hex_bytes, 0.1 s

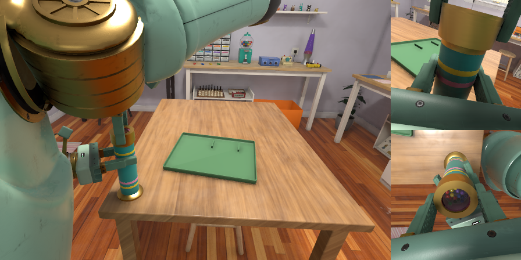R -174 251 471, -1 100 0, 17 0 -98, 56. L -164 316 476, 92 0 40, 40 0 -92, 48. Camera 1192, 1 45 89, 100 -2 0

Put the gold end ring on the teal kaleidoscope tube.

7FE8048008008008008BC8008008008008008009C7
